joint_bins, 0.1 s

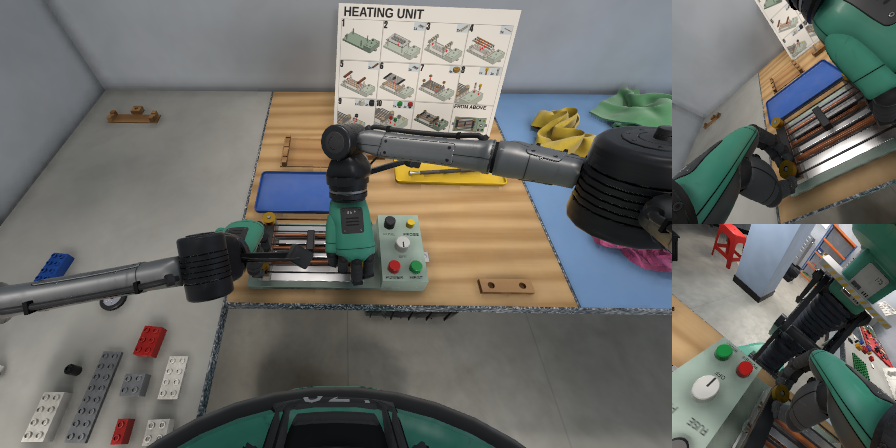R joints 74 19 -94 81 105 -97 -122, 355 -40 865, 0 -1 -100, -100 -8 0, 20, tips 14 29 124, 23 63 124, 7 64 125, -10 41 65, -22 39 59. L joints 44 57 -79 134 13 -81 84, 357 137 865, 0 1 -100, -100 -8 0, 18, tips 16 -30 124, 24 -63 125, 6 -62 125, -10 -40 64, -21 -39 57. Torso joints 317. Base. Head 0 52. Camera 99 0 1362, 57 0 -82, 0 -100 0

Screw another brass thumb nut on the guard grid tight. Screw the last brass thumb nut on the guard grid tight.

124 141 132 139 131 148 158 7 129 131 126 128 126 127 128 126 127 128 128 127 129 128 126 135 140 125 125 148 164 86 6 128 125 127 128 130 127 128 129 127 128 128 127 128 128 128 128 128 128 128 128 128
